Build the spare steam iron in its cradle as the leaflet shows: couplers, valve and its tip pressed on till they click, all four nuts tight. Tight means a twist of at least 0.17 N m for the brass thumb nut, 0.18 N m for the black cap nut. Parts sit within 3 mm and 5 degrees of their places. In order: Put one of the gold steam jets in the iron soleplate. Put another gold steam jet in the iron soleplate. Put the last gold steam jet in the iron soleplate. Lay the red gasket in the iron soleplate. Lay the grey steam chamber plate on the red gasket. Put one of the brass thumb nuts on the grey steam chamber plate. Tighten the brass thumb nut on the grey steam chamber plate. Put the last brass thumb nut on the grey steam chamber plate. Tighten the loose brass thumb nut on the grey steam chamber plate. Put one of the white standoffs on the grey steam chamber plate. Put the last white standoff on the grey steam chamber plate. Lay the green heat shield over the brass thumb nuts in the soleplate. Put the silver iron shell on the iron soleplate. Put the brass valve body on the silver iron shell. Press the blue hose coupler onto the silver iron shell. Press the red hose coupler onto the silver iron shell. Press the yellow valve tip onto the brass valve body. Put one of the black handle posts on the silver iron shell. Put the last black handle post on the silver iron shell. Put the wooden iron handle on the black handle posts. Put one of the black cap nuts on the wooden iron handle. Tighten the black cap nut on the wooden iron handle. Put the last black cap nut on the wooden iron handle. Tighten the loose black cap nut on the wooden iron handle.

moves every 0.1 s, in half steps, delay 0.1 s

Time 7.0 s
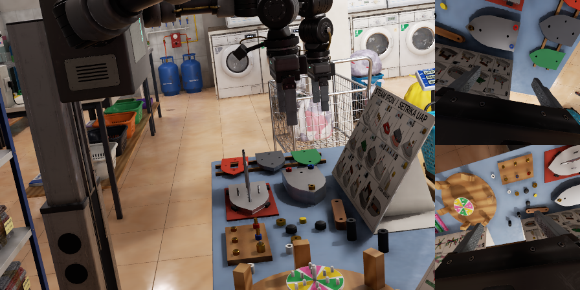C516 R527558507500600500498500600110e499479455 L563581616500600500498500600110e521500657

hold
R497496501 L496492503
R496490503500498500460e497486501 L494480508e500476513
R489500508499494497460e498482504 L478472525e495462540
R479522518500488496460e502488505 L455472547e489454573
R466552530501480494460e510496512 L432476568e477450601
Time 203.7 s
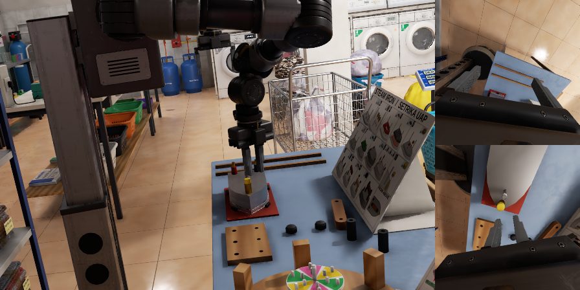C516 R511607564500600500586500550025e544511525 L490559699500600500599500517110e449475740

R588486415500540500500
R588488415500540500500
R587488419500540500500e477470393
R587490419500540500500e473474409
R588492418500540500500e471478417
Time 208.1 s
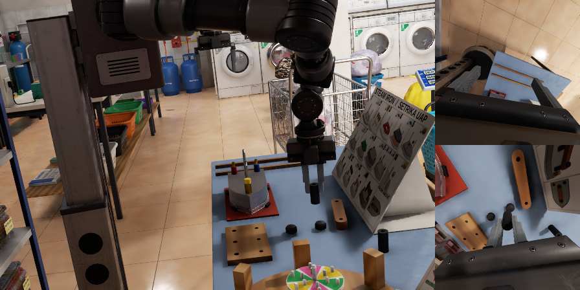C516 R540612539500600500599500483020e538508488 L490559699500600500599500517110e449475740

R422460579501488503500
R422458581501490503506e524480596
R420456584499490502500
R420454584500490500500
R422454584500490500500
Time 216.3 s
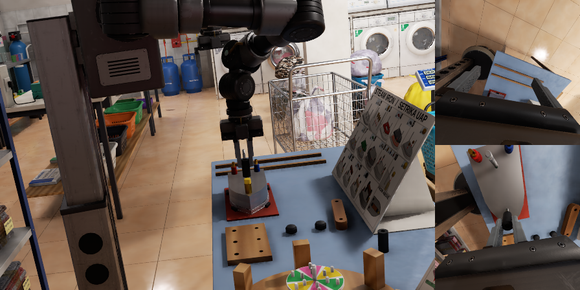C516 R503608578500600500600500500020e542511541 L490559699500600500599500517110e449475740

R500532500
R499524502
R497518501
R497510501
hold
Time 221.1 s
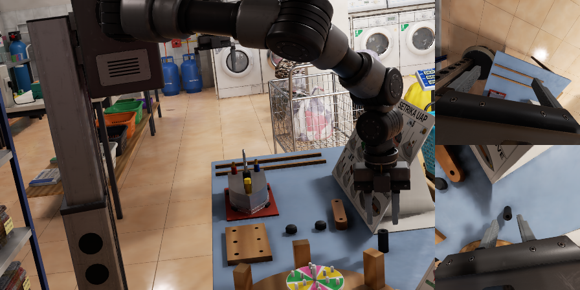C516 R572622501499600500597501474040e532511477 L490559699500600500599500517110e449475740

R499544502
R500538500
R501528498
hold
hold
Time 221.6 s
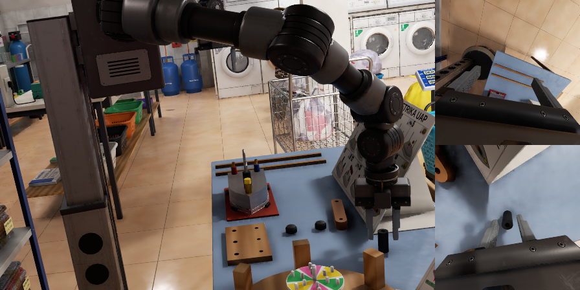C516 R572630501499600500597501474040e533517481 L490559699500600500599500517110e449475740

R500500500
R500500500500500500477
hold
hold
hold
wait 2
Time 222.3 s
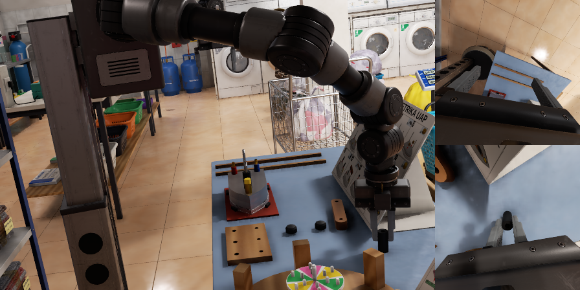C516 R572631501499600500597501475021e533518481 L490559699500600500599500517110e449475740

hold
R500500500500500500494
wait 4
R499484502
R496466507
R486448522501498498500
R471444542500496500500
R453446564500496500500
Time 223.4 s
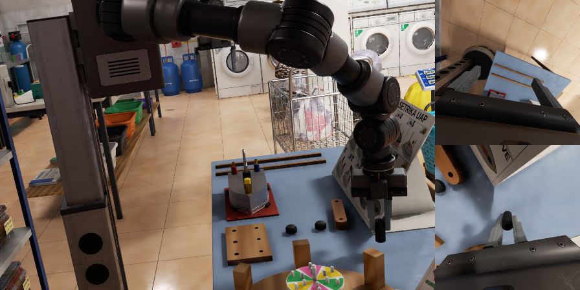C516 R570624504500600500597500475020e532514479 L490559699500600500599500517110e449475740

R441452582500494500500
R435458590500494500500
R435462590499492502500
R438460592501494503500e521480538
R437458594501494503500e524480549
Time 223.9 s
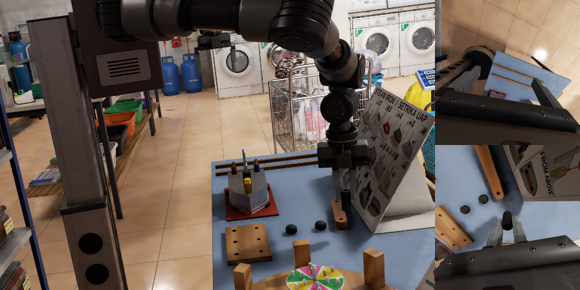C516 R556613524500600500598499480020e534507479 L490559699500600500599500517110e449475740

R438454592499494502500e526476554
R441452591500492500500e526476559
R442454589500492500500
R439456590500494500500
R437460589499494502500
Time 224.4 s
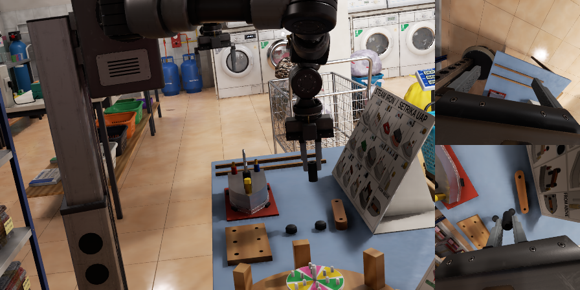C516 R542601547500600500599500486019e540502492 L490559699500600500599500517110e449475740

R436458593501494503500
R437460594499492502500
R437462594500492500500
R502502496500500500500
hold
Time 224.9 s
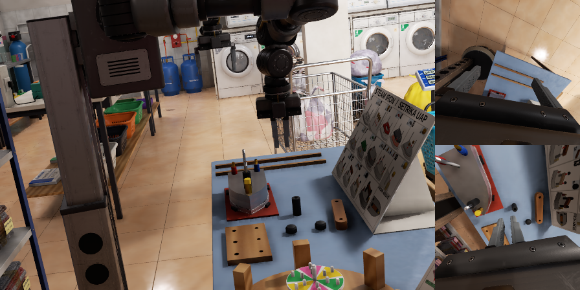C516 R527592569500600500600500492015e545498515 L490559699500600500599500517110e449475740

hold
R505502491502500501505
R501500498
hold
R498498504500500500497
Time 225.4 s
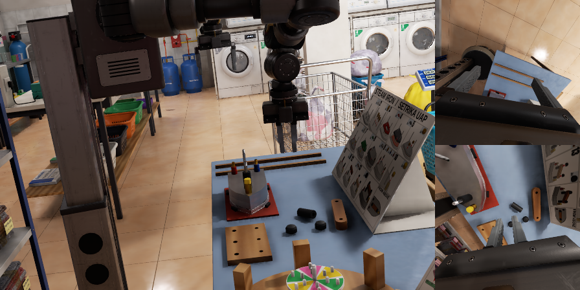C516 R531594562499600500599501490020e544499509 L490559698500600500599500517110e449475740

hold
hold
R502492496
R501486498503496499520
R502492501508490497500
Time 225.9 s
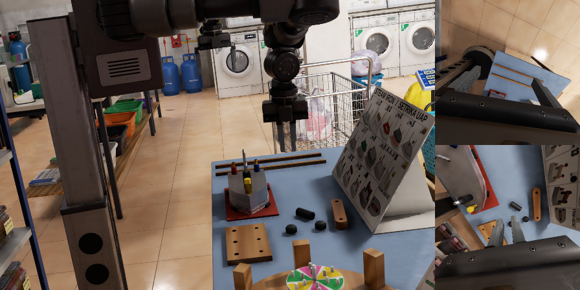C516 R531593562499600500599501490017e544499509 L490559698500600500599500517110e449475740

R505510498514486498500
R508526493522480500500
R510534489526476502500
R510538489529472501500
R511538492530472502500
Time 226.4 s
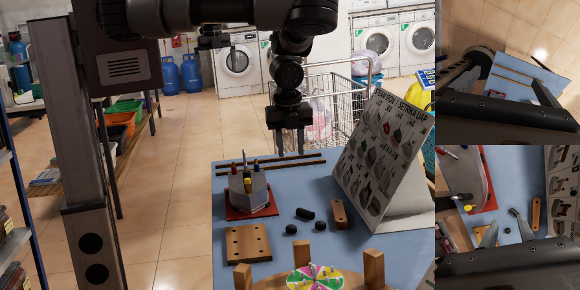C516 R533598561498599516600501506040e541503497 L490559699500600500599500517110e449475740

R511538492529472504500
R511536492529472506500
R509538491529472506500e473528452
R509538491529472509500e477528463
R507536490527472509500
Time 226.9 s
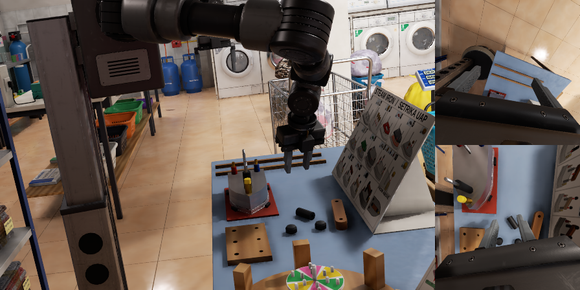C516 R535607559488592537596500529040e534512481 L490559699500600500599500517110e449475740

R506536489526474511500
R504534488526474511500
R504532488528472512500
R504530488525474513500
R505530491520476513500
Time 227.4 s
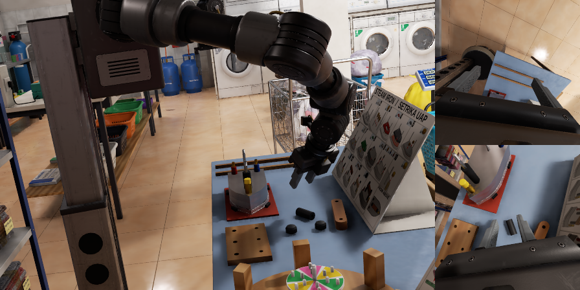C516 R537616556469580552586500551040e531520478 L490559699500600500599500517110e449475740

R505534491517482511500
R503536495511486508500
R500536496506492505500
R501528498
R499518497
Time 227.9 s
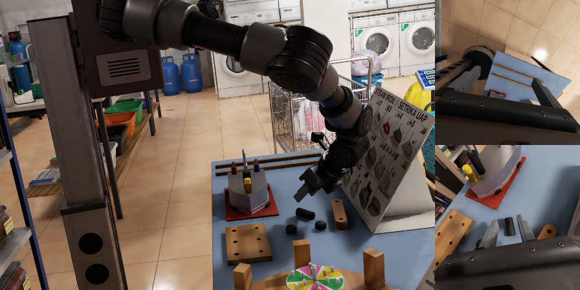C516 R538624555456571556579500562040e532526486 L490559699500600500599500517110e449475740

hold
R500500500
hold
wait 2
R501512498
R501526498
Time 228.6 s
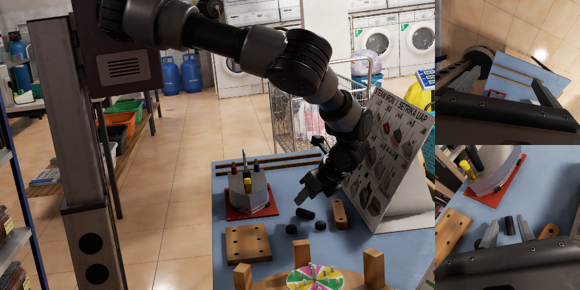C516 R538625554457571556579500562040e532528487 L490559699500600500599500517110e449475740

R499542497
R500548500
R500542500
R500528500
R501514498
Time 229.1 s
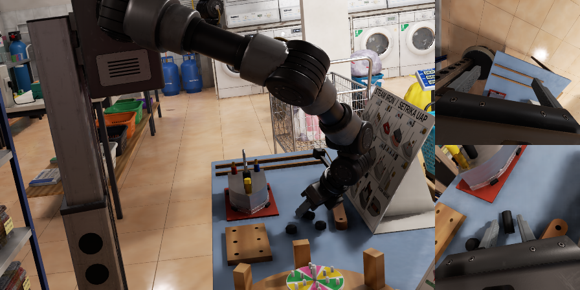C516 R538634554456571556579500562040e532534492 L490559699500600500599500517110e449475740

hold
hold
R497500501500500500476
hold
hold
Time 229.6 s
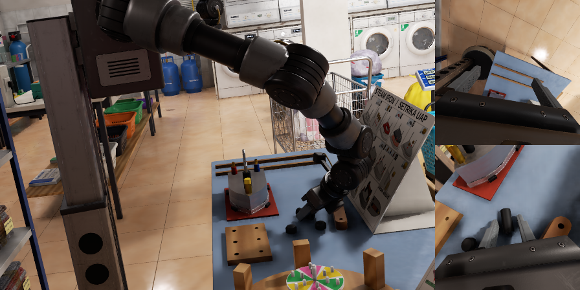C516 R538636554457571556579500562034e531535493 L490559699500600500599500517110e449475740

hold
hold
R500500500500500500494
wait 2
R500484500
R502466501498502499500
R500456504496508498500
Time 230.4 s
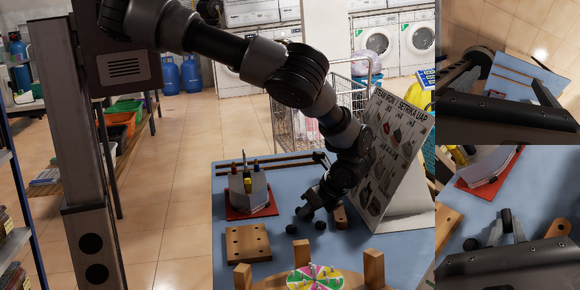C516 R538634554457571556579500561020e531535492 L490559699500600500599500517110e449475740

R497456510493516496500
R494464515490526493500
R494472520487532491500
R492480520484536492500
R491482522484538492500
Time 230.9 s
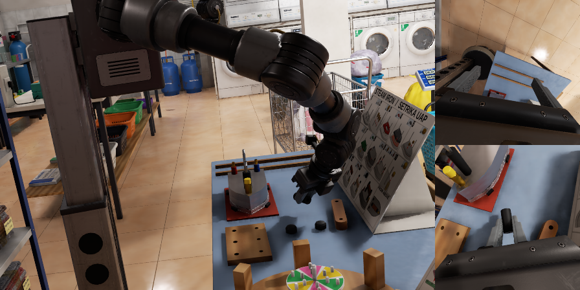C516 R537626557471578556589500546020e529529481 L490559699500600500599500517110e449475740

R490482519483538493500
R490480519483538493500
R490480519482536495500
R490482519479536496500
R491482518480536499500
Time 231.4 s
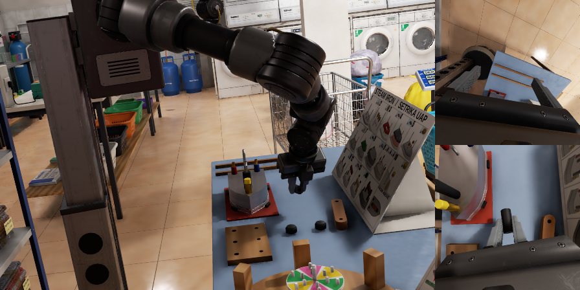C516 R534621562492587549599500515020e527528476 L490559699500600500599500517110e449475740

R491480518480538499500
R488480519479538501500
R488480519479538501500
R489482517480536503500
R489482517482536504500
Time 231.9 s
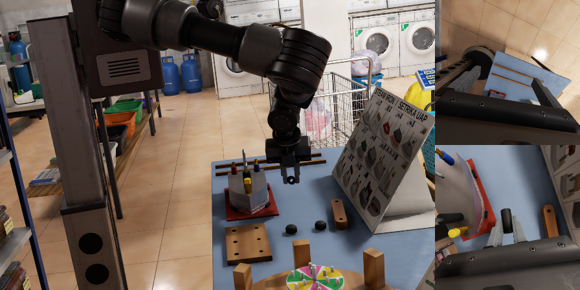C516 R532616567506594534598500483020e531527484 L490559699500600500599500517110e449475740

R489480517481536506500e533478578
R486480518480538508500e533476587
R486478518480538508500e530474590
R484480518482538509500
R482480518481538510500
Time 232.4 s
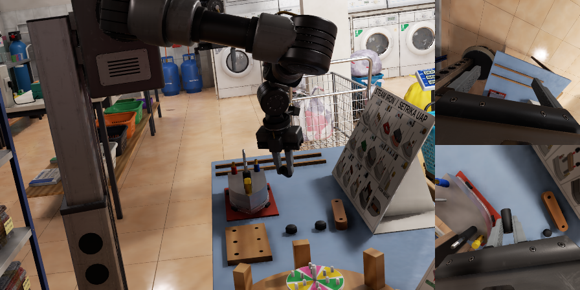C516 R529611571509598517588500453020e539522502 L490559699500600500599500517110e449475740

R482480518483538511500e518468582
R482478518485538512500e517448584
R482478518484538514500e516438578
R479478518485538515500e507454569
R478478520487538516500e502472553
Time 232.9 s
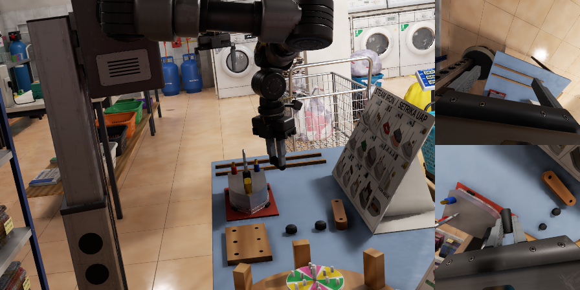C516 R525606576501600501569500427020e544513522 L490559699500600500599500517110e449475740

R478478520489536517500e501472541
R481478519489536517500e500472538
R481480519489538517500e499480527
R478480520491538518500
R480478521492536519500
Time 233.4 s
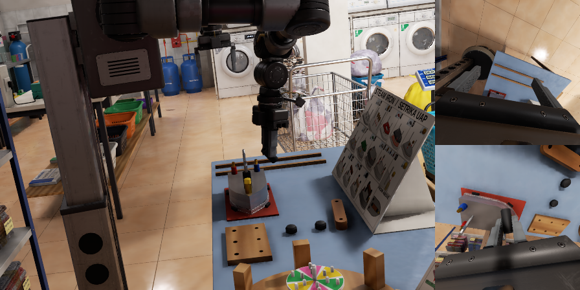C516 R520601581486599494542500409020e544506533 L490559699500600500599500517110e449475740

R480478521495536518500e501490507
R479478523495538518500e501480507
R481476524497538519500e502486501
R480476526498536521500
R483478525499536520500
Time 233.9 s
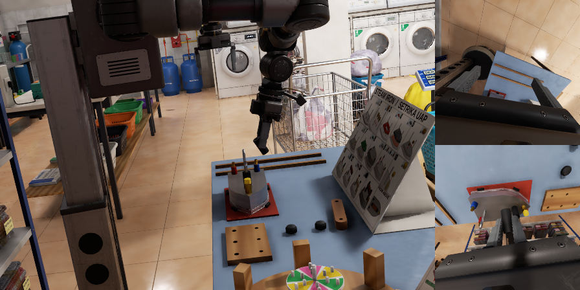C516 R515596587470595497511500401020e544503534 L490559699500600500599500517110e449475740

R481480524501538521500
R480480526501538519500
R480478526503538520500
R479476527503536520500
R480476526505536521500
